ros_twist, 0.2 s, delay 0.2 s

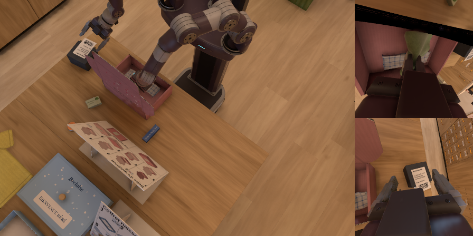R 441 -388 199, 63 -32 -71, 2 -91 42, 94. L 445 -93 102, 0 -41 -91, 0 -91 41, 11. Base. Camera 864 449 1355, -31 -20 -93, -63 78 4

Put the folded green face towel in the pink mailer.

right_twist: {linear: {x: 0.000, y: 0.000, z: 0.000}, angular: {x: 0.00, y: 0.00, z: 0.00}}
right_gripper: {position: 0.094}
left_twist: {linear: {x: -0.002, y: 0.092, z: -0.071}, angular: {x: 0.06, y: 0.01, z: 0.00}}
left_gripper: {position: 0.006}
cmd_vel: {linear: {x: 0.000, y: 0.000}, angular: {z: 0.00}}
